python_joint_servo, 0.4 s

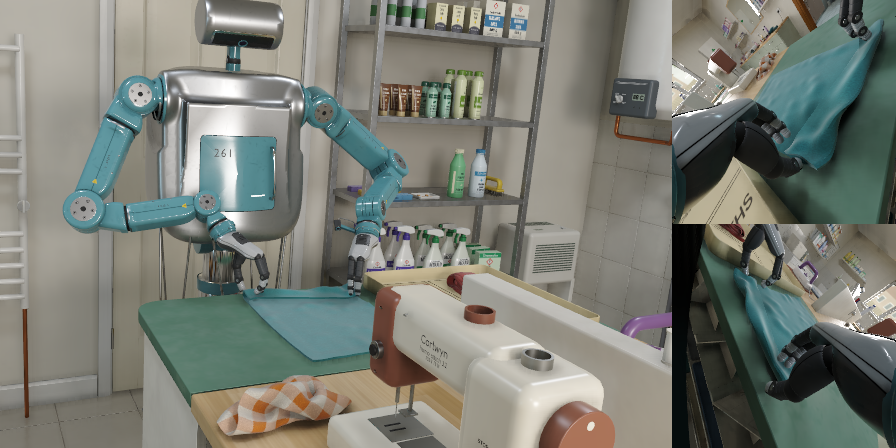R joints 18 30 -75 126 -10 -68 49, 275 -6 887, 11 8 -99, 81 57 14, 36, tips 15 21 125, 21 72 125, 4 72 125. L joints -10 58 -25 124 30 -35 16, 341 242 888, 12 -7 -99, -83 54 -14, 37, tips 15 -21 124, 21 -72 125, 4 -73 125. Torso joints 409. Base. Camera 1829 -558 1417, -88 43 -21, 43 90 7
right.servo_j([0.321, 0.522, -1.315, 2.199, -0.179, -1.188, 0.848])
right.gripper.move(0.036)
right.move_thumb(0.015, 0.021, 0.125)
right.move_index(0.021, 0.072, 0.125)
right.move_middle(0.004, 0.072, 0.125)
left.servo_j([-0.182, 1.016, -0.432, 2.162, 0.524, -0.620, 0.273])
left.gripper.move(0.037)
left.move_thumb(0.015, -0.021, 0.124)
left.move_index(0.021, -0.072, 0.125)
left.move_middle(0.004, -0.073, 0.125)
torso.move(0.409)
base.move(0.000, 0.000, 0.000)

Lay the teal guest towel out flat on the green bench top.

right.servo_j([0.352, 0.527, -1.311, 2.189, -0.124, -1.176, 0.821])
right.gripper.move(0.037)
right.move_middle(0.004, 0.072, 0.126)
left.servo_j([-0.153, 1.007, -0.448, 2.155, 0.535, -0.644, 0.266])
left.move_thumb(0.015, -0.020, 0.124)
left.move_middle(0.004, -0.073, 0.126)
